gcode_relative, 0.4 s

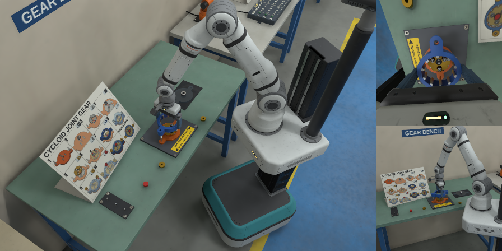R 431 -209 95, 0 0 -100, 57 -82 0, 104. Base. Camera 728 656 1199, -26 -57 -78, -91 42 0

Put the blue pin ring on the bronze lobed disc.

G91 G1 X1.4 Y2.3 Z-5.3 A0.0 B0.0 C0.0 S93.9
